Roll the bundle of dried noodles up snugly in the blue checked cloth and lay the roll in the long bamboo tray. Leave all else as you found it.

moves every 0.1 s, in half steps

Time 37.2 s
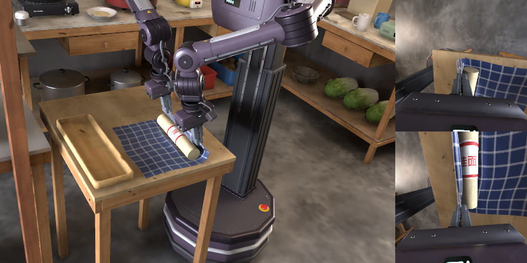C533 R494682560523596514418527450002e445583608 L520682516523596514418527449002e569578505

R485500491508500491500e506502491 L487502492506500489500
R485498491508500491500 L484498489506500489500
R487500492506500491500 L487500492506500489500e447502533
R489504494504500490500e506506491 L489502494506500491500
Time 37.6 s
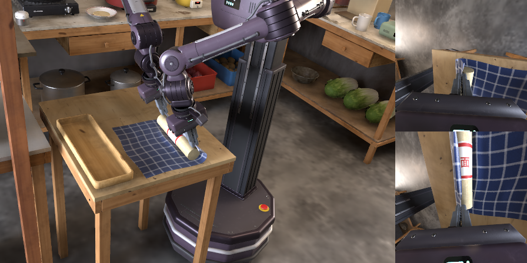C533 R490683557530593519420536451002e446584607 L517682514531593519421536451002e558577511

R489500494503500492500 L489500494503500492500
R491500494505500493500 L491500494503500494500
R494504497505500495500 L496504497503500494500
R494502497503500494500 L495500495503500494500
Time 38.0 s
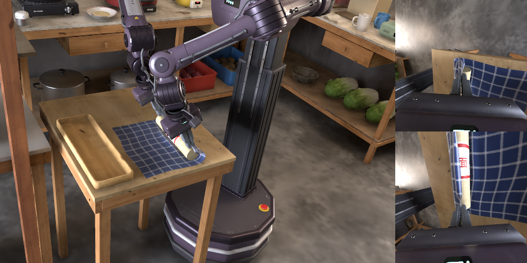C533 R488683556535591521422541452002e447584605 L514682512535591521422541452002e551579516

R494502497503500494500 L496502497503500494500e466510533
R494502497503500496500 L496500499503500496500
R496500499503500496500 L498500500501500496500
R498500500 L500500500501500496500
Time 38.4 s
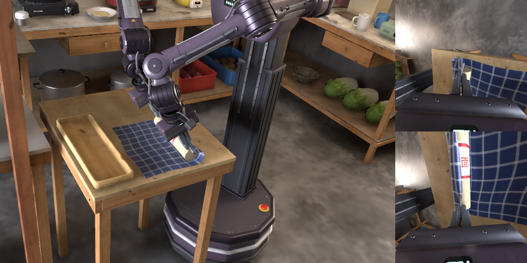C533 R487683555538589523424545453002e448585604 L513683512539589523424545453002e546580521

R498502500502500498500 L500502500502500498500
R498502500502500498500 L500502500502500498500
R498502500500500498500 L502500500e482508523
R500500500500500498500 L502498500500500498500
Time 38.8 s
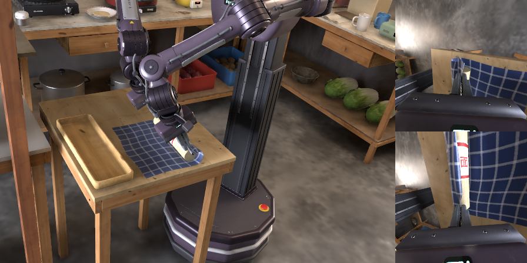C533 R486684555540588524425547453002e449585603 L512683511540588524425547453002e542582525

R502500500
hold
L506498501
hold
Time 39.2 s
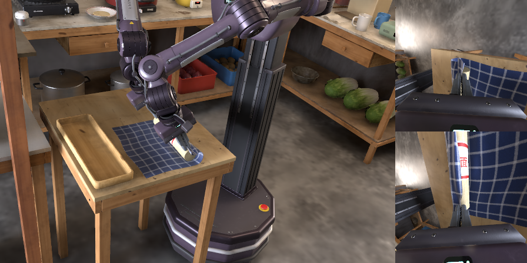C533 R486684555540588524425547454002e449585602 L511683511540588524425547454002e541583526

hold
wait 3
L510498504
R504500501 L511498504
hold
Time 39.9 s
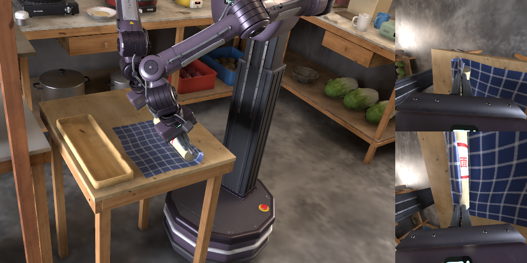C533 R486684555540588524425547454002e449585602 L512683511540588524425547454002e542582525

hold
hold
R502498502500500500520 L506498503500500500520
hold
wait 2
